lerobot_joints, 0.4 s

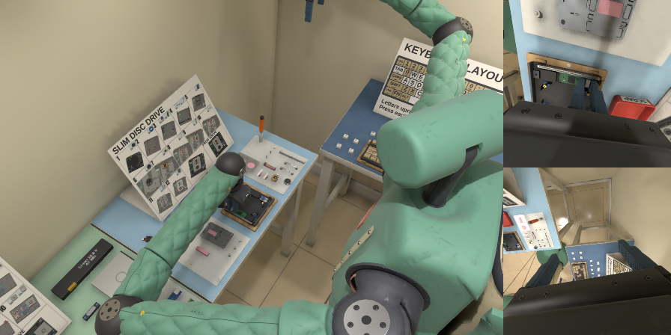R joints -27 88 54 105 95 -116 14, 543 -718 1226, 0 0 -100, 0 -100 0, 110. L joints 69 19 -90 114 -111 92 -2, 558 -126 827, 0 0 -100, 99 -12 0, 11. Torso joints 669. Camera 174 535 1978, 27 -57 -78, -90 -44 0
{"right_j1.pos": -27.0, "right_j2.pos": 87.6, "right_j3.pos": 54.0, "right_j4.pos": 104.6, "right_j5.pos": 94.6, "right_j6.pos": -116.4, "right_j7.pos": 14.0, "right_grip.pos": 100, "left_j1.pos": 69.4, "left_j2.pos": 18.5, "left_j3.pos": -89.7, "left_j4.pos": 114.2, "left_j5.pos": -111.0, "left_j6.pos": 92.0, "left_j7.pos": -1.6, "left_grip.pos": 10, "t1.pos": 668.6}

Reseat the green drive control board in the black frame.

{"right_j1.pos": -27.0, "right_j2.pos": 87.6, "right_j3.pos": 54.0, "right_j4.pos": 104.6, "right_j5.pos": 94.6, "right_j6.pos": -116.3, "right_j7.pos": 14.0, "right_grip.pos": 100, "left_j1.pos": 69.3, "left_j2.pos": 18.6, "left_j3.pos": -89.9, "left_j4.pos": 114.1, "left_j5.pos": -111.2, "left_j6.pos": 91.9, "left_j7.pos": -1.7, "left_grip.pos": 8, "t1.pos": 668.6}
